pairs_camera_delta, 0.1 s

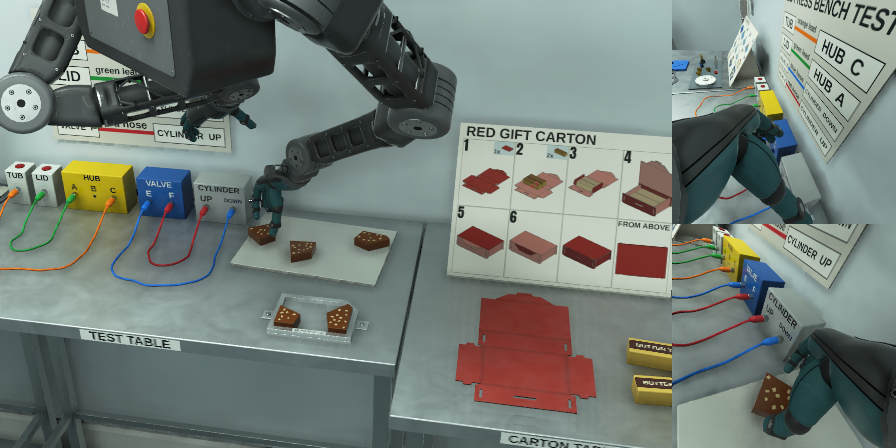R -148 -4 1752, -18 90 40, -50 -43 75, 42, tips 15 8 124, 15 86 125, 6 44 74, -10 41 66. L -225 -196 1669, 25 39 89, 96 0 -27, 96, tips 15 12 123, 21 -106 124, 4 -106 125, -13 -107 122. Base. Camera 920, 0 -87 -50

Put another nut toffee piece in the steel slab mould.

R: position x=-2 y=+12 z=+5 rotation rx=+0.2 ry=+0.0 rz=+0.1 thumb thumb_x=+1 thumb_y=+0 thumb_z=+0 index index_x=+0 index_y=+0 index_z=+0 middle middle_x=+0 middle_y=+0 middle_z=+0 ring ring_x=+0 ring_y=+0 ring_z=+0 | L: position x=+0 y=+0 z=+0 | base forward=+0 left=+0 turn_left=+0.0
